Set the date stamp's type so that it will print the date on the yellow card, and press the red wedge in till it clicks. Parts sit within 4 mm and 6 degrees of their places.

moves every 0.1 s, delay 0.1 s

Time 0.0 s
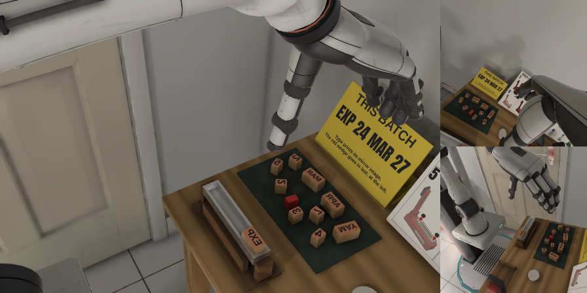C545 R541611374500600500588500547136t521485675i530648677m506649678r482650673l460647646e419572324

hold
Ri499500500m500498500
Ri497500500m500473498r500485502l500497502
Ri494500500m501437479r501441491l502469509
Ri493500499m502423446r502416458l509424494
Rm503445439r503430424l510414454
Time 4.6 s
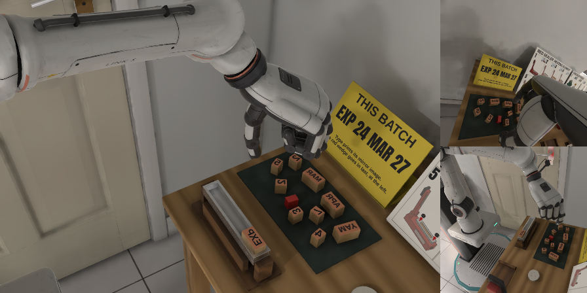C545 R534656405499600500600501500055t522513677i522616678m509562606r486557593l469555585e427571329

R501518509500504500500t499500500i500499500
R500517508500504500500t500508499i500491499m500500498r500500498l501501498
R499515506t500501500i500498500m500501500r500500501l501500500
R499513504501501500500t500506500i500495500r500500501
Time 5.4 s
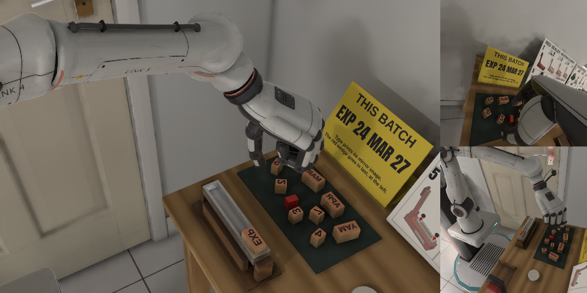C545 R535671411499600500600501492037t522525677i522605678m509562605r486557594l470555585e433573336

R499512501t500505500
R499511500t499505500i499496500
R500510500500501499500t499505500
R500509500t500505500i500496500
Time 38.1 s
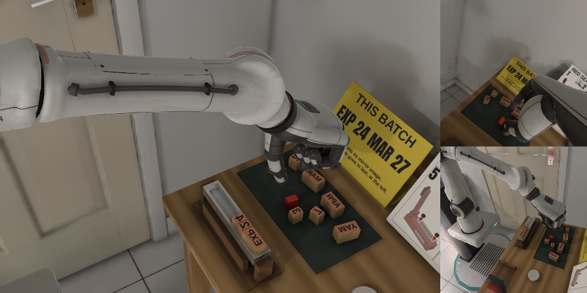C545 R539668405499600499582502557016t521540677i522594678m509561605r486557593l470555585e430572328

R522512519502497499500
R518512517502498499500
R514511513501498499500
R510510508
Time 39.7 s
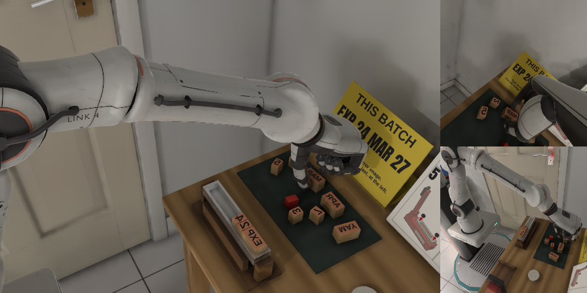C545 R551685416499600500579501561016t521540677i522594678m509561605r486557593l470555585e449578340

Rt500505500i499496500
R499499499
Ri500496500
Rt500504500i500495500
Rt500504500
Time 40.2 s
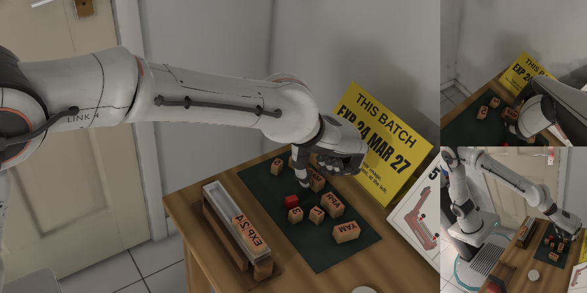C545 R551685416499600500579501561010t521545677i522590678m509561605r486557593l470555585e449578340

Rt500504500i500495500
Rt500501500i500499500
Rt501504499i501495499m500500499r500500499l500500499
Rt501508497i501492497m500500496r500500496l500500496
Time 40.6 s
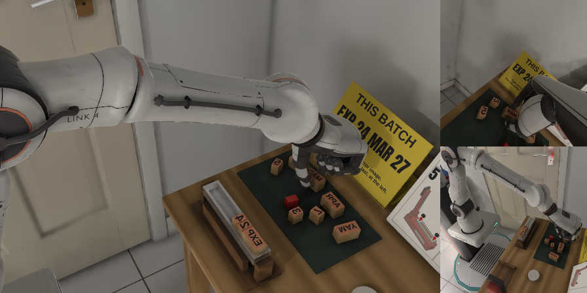C545 R551685416499600500579501561007t521546677i522587679m509561605r486557593l470555585e449578340

Rt501510497i502490497m500500495l501500496
Ri501491497m500500495r500500496l501501496
Rt500510498i501491498m500500495r500500496l501501496
Rt501510497m500500496r500500496
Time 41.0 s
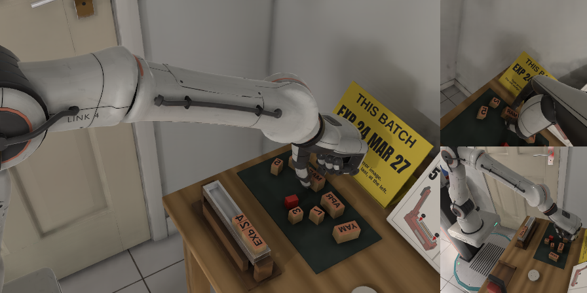C545 R551685416499600500579501561005t522547676i522586678m509562600r486557588l470556580e449578340

Rm500500496r500501496l500501497
Rm500500496r499501496l500501497
hold
Rm500500496r499501497l500501497
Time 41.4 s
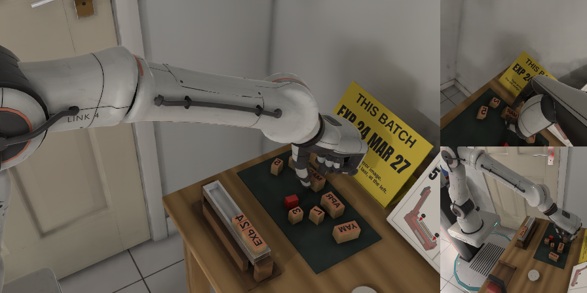C545 R551685416499600500579501561005t521548676i522586678m509562594r486558583l470557576e449578340

hold
Rm500501497r500502498l500501498
R499498499
Ri502490497m500502498r500502498l500501499
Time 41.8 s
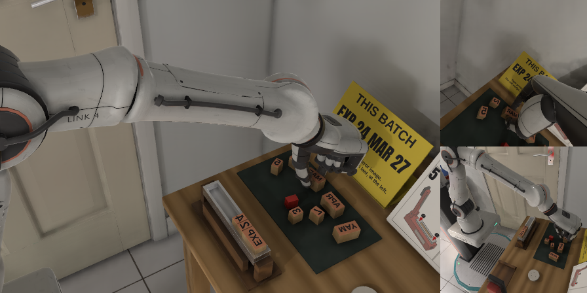C545 R551685416499600500579501561005t521548676i522586678m510563591r486559581l469559573e449578340

R499499499
R499499499
R499495499
R500490499
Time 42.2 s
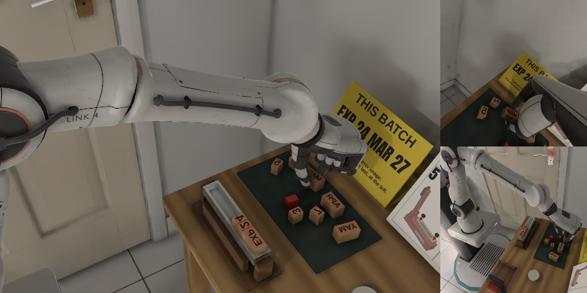C545 R550685416499600500579501561006t521547676i523586678m510564589r486560579l469559572e449578340

R500484499
R499481499
R499480499
R498481499
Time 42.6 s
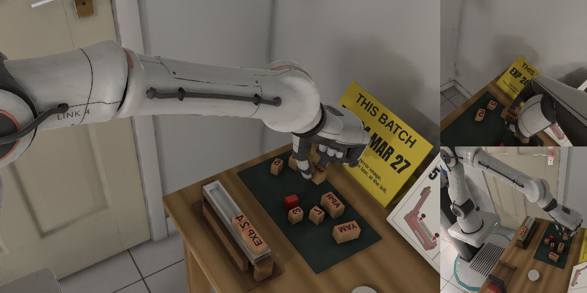C545 R550679416500600500579500561006t521547676i523586678m510564589r486560579l469559572e447577339

R496483498
R492484495
R487486491500501500500
R484487488500502500500
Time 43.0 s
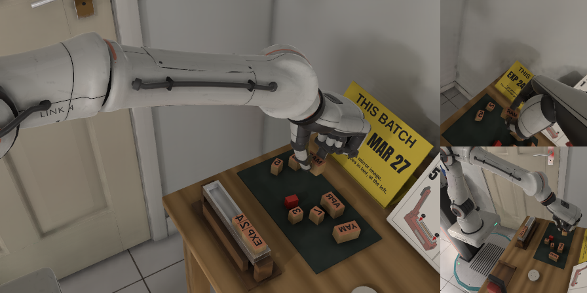C545 R548671414500600500579500561006t521547676i523586678m510564589r486560579l469559572e443575337

R481487486500502500500
R478487484500502500500
R477489483499502501500
R477492483499503501500
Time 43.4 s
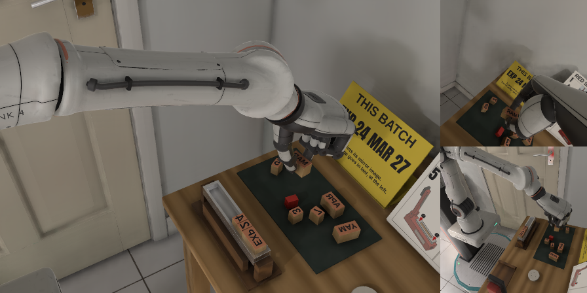C545 R539666408500600501581499558006t521547676i523586678m510564589r486560579l469559572e434572331

R478494483
R478495484499502501500
R477497485499503501500
R475499486
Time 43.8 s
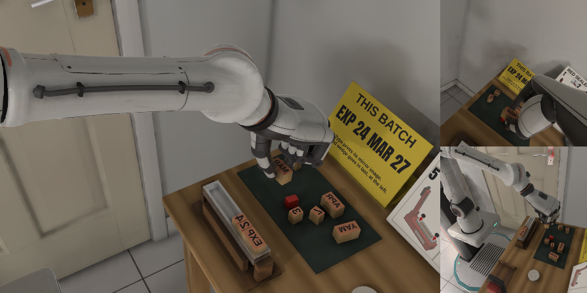C545 R530664402500600500583500555006t521547676i523586678m510564589r486560579l469559572e423571324

R475500486500502501500
R476501486500503501500
R476500485
R476499484499502501500
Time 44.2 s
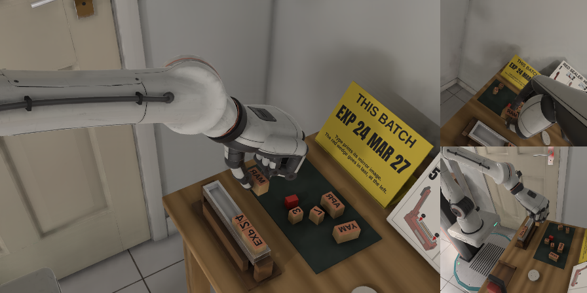C545 R519664396500600501586500552006t521547676i523586678m510564589r486560579l469559572e413571318

R478499486499502501500
R482501489499502501500
R487501491
R491500493
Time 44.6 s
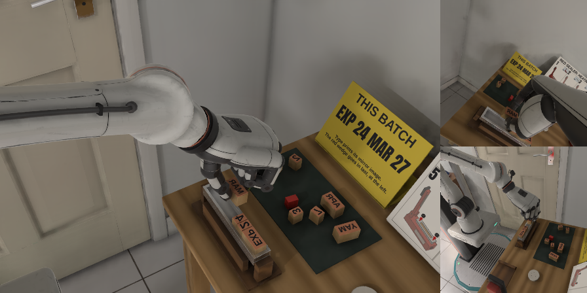C545 R511664390500600500587500549006t521547676i523586678m510564589r486560579l469559572e404573311

R495501494t502510498r500501500
R499503496500500500500
R500506497
R500509497
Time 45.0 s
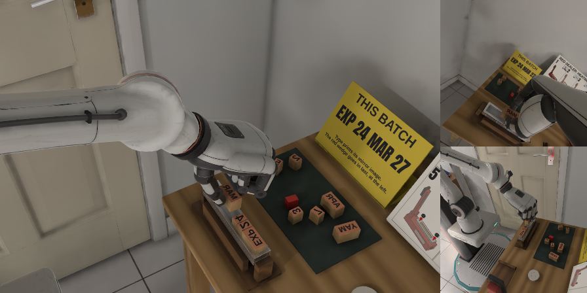C545 R509665388500600500587500549006t522547676i523586678m510564589r486561579l469559572e401574309

R500508498
R500505499
R500502499
R500501499
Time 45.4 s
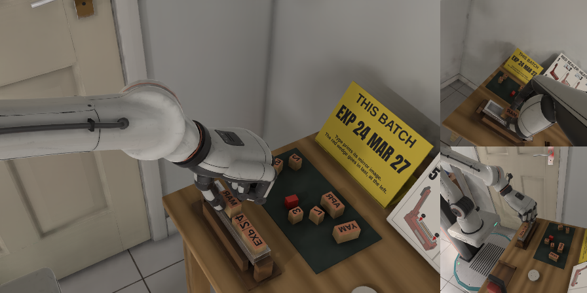C545 R509668387500600500587500549006t522547677i523586678m510564589r486561580l469559572e401574310

hold
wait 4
R501500500
hold
hold
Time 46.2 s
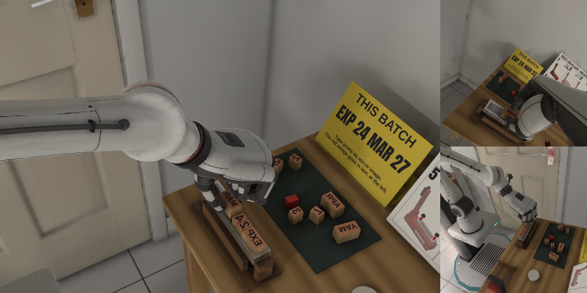C545 R509669387500600500587500549006t522547677i523586678m510564589r486561580l469559572e402573310

hold
R500500499500501500500
R501501498
R501501498
R500501498
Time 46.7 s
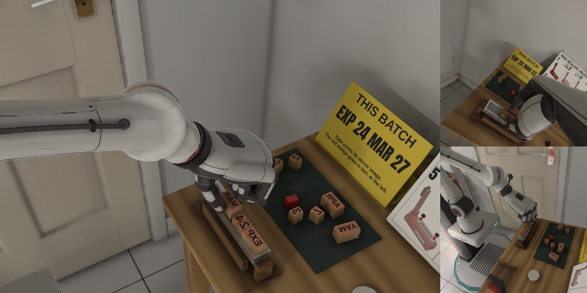C545 R509669387500600500588500548006t522547677i523586678m510564589r486561580l469559572e402573310

hold
hold
hold
R501499499
hold
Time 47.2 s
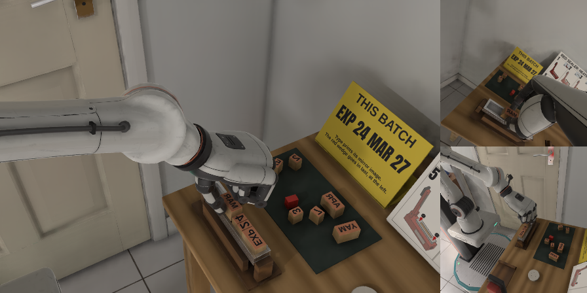C545 R509669387500600500587500548006t522547677i523586678m510564589r486561580l469559572e402573310

R501500498
R501502499
hold
R500502500
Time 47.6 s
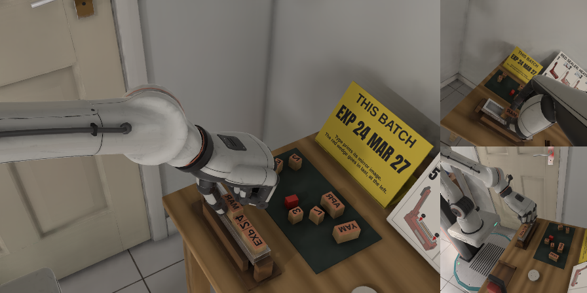C545 R510670386500600500588500548006t522547677i523586678m510564589r486561580l469559572e402573310

hold
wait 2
R500500499
R499501499
R499503499
